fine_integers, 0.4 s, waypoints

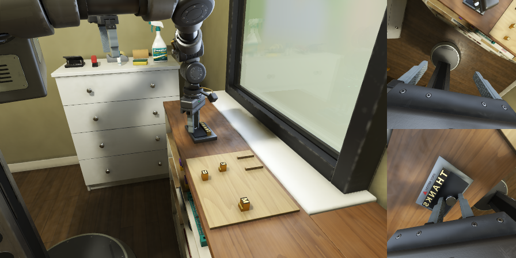R 555 -105 37, 1 0 -100, -82 -57 0, 33. L 315 -35 323, 0 0 -100, 0 -100 0, 110. Camera 172 -784 424, 44 78 -45, 87 -50 -2
55505,-10502,3740,-27808,14614,-91,3275,31473,-3492,32349,-31414,-12,1,11000

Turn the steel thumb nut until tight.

55426,-10444,3684,-27804,14623,-82,1375,31480,-3492,32333,-31412,-9,3,11000
